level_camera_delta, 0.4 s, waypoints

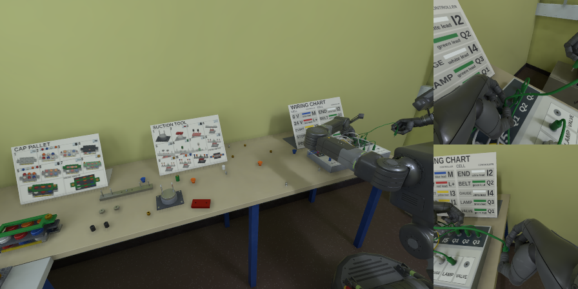R 1036 594 1164, -63 77 -7, -11 0 99, 2, tips 17 34 107, 19 56 108, 6 45 62, -10 43 56, -22 42 51. L 832 639 1192, 56 80 -19, -31 0 -95, 0, tips 17 -35 107, 19 -57 108, 6 -43 74, -10 -41 66, -21 -39 59. Base. Camera 1496, -3 46 89, 100 6 0

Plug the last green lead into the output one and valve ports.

R500500500500500500498t500503499i501495497m500499501r500500500l501499501 L500507500500500500501t500497499i500503499m500500500r500500500l500500500 B500500500
